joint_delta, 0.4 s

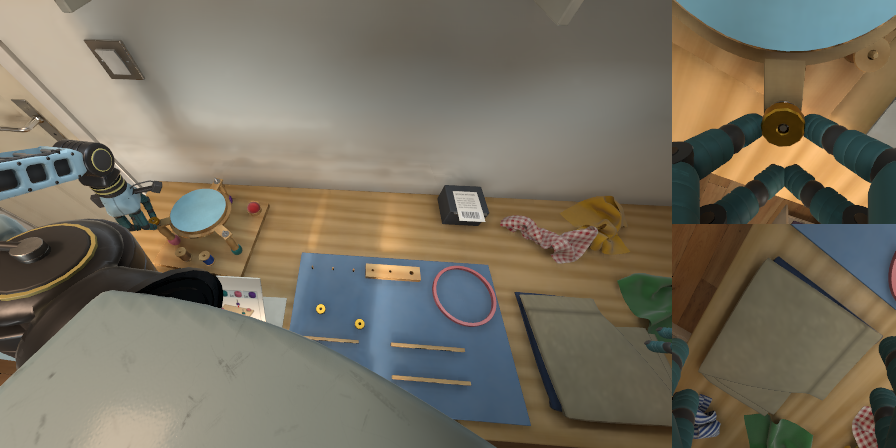R joints 86 94 -88 113 90 -88 -41, 378 -439 283, 0 0 -100, 50 87 0, 112, tips 19 -66 131, 19 66 131, -19 66 131, -19 -66 131. L joints 77 112 -111 87 92 -60 26, 191 658 141, -7 5 -100, -63 -78 0, 20, tips 19 17 130, 19 -19 131, -19 -5 130, -19 6 130. Torso joints 805. Base. Head 29 57. Camera 113 34 711, 47 26 -84, 48 -88 0

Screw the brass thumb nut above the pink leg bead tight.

R500500499499500501499500i500500500m500500500r500500500 L519502490500485525129485t500491497i500515494m500513494r500487494 B500500500 E500499
